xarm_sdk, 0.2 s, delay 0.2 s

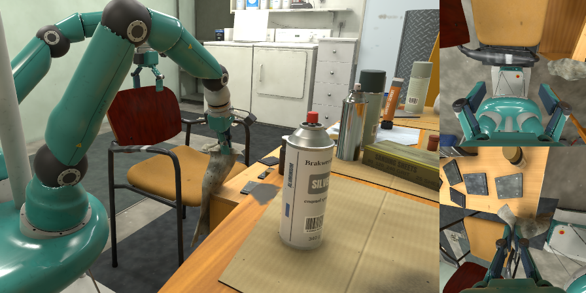R 485 -361 743, 32 3 -95, -94 -8 -32, 4. L 527 -8 878, 0 0 -100, 0 -100 0, 96. Camera -330 -864 1087, 79 51 -33, 55 -84 1
right.set_servo_cartesian([484.8, -361.3, 743.1, -161.3, -0.1, -85.1])
right.set_gripper_position(39)
left.set_servo_cartesian([527.4, -8.1, 877.6, -180.0, 0.0, 0.1])
left.set_gripper_position(850)

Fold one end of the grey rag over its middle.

right.set_servo_cartesian([519.0, -367.9, 792.5, -157.2, 0.1, -86.9])
right.set_gripper_position(31)
left.set_servo_cartesian([527.5, -8.0, 877.6, -180.0, -0.1, 0.1])
